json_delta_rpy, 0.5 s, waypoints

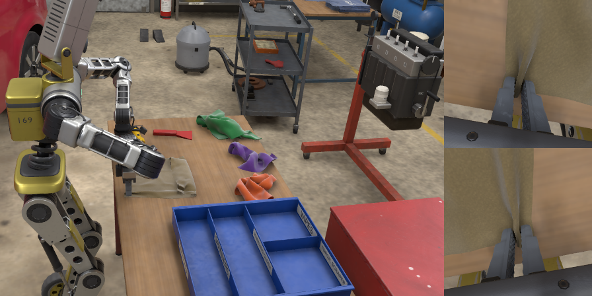R 263 -75 13, 0 0 -100, 0 -100 0, 10. L 261 142 13, 1 0 -100, 0 -100 0, 11. Base. Camera 149 -1706 1130, 24 84 -49, 97 -23 7

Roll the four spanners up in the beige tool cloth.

{"right": {"position": {"x": 0.6, "y": 7.6, "z": -3.0}, "rotation": {"roll": 0.2, "pitch": 0.0, "yaw": -0.1}, "grip": 0.07}, "left": {"position": {"x": -0.1, "y": -7.6, "z": -2.0}, "rotation": {"roll": 0.0, "pitch": 0.1, "yaw": -0.3}, "grip": 0.06}, "base": {"forward": 0.1, "left": 0.0, "turn_left": 0.0}}
